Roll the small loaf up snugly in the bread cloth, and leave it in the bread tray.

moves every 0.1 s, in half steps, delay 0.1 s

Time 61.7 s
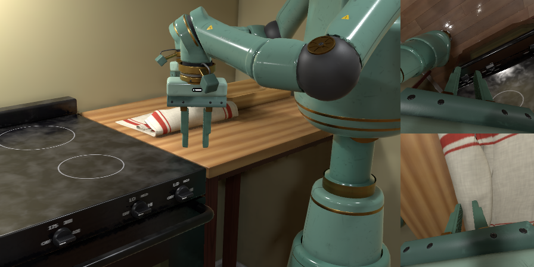C519 R498610630509599490434513574021e562559654 L500592496498600500400498495028e548542440

R495502505
R495502507
R495502507
R495502507
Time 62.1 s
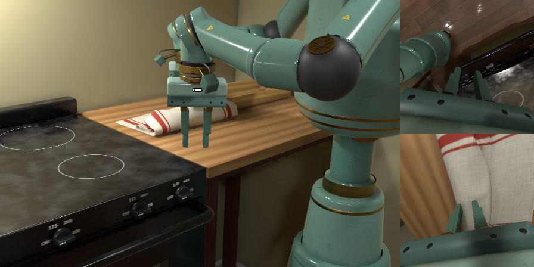C519 R497610631509599490434513574021e561559654 L501592496498600500400498495028e548542440

R495502505
R495502505
R495502505
R495502507
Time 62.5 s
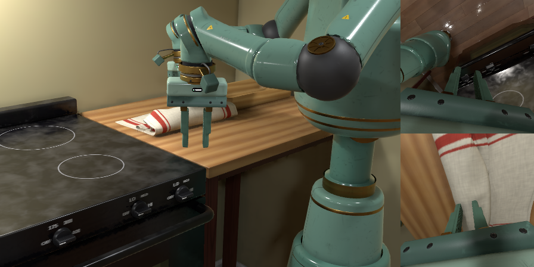C519 R495610632509599490434513574021e561558654 L500592496498600500400498495028e548542440

R495502507
R495504507
R495502505
R495502505
